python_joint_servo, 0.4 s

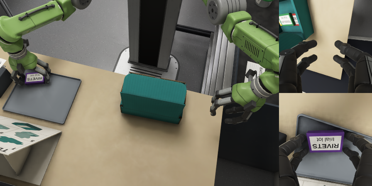R joints 21 -2 52 57 50 -130 -85, 516 -352 20, 6 2 -100, -37 93 0, 83, tips 18 -50 147, 18 50 146, -18 49 147, -18 -49 147. L joints 32 3 77 32 85 -149 -54, 524 362 150, 14 -34 -93, 8 94 -33, 36, tips 19 26 146, 18 -26 147, -18 -27 147, -18 26 147. Torso joints 703. Base. Camera 886 173 841, -45 -11 -88, -27 96 2
right.servo_j([0.367, -0.042, 0.911, 0.989, 0.866, -2.268, -1.487])
right.gripper.move(0.083)
right.move_thumb(0.018, -0.050, 0.147)
right.move_index(0.018, 0.050, 0.146)
right.move_middle(-0.018, 0.049, 0.147)
right.move_ring(-0.018, -0.049, 0.147)
left.servo_j([0.553, 0.044, 1.343, 0.561, 1.479, -2.607, -0.951])
left.gripper.move(0.036)
left.move_thumb(0.019, 0.026, 0.146)
left.move_index(0.018, -0.026, 0.147)
left.move_middle(-0.018, -0.027, 0.147)
left.move_ring(-0.018, 0.026, 0.147)
torso.move(0.703)
base.move(0.000, 0.000, 0.000)

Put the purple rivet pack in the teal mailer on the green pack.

right.servo_j([0.367, -0.043, 0.910, 0.992, 0.864, -2.266, -1.488])
right.gripper.move(0.069)
right.move_thumb(0.018, -0.039, 0.147)
right.move_index(0.018, 0.045, 0.146)
right.move_middle(-0.018, 0.040, 0.147)
right.move_ring(-0.018, -0.044, 0.147)
left.move_thumb(0.018, 0.026, 0.147)
left.move_middle(-0.018, -0.026, 0.146)
